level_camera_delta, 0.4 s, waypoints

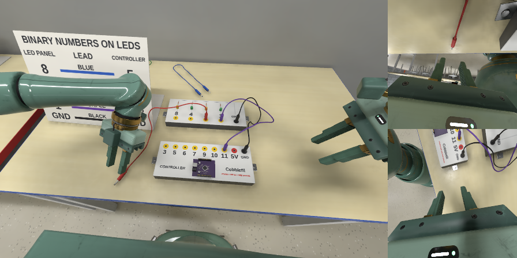R 282 302 150, -35 94 3, 9 0 100, 40. L -216 413 156, -32 73 -61, 87 -3 -49, 34. Base. Head 5 56. Camera 485, 0 83 56, 100 0 0

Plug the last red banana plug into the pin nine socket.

R500500500 L495555500498498505500
